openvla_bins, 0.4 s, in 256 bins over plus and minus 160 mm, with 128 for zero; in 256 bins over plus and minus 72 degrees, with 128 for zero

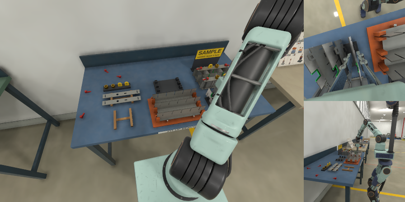R 407 -5 820, 0 59 81, -98 15 -11, 18. Base. Camera 729, 0 -59 -81

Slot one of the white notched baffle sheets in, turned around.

128 128 128 128 128 128 0 128 128 128
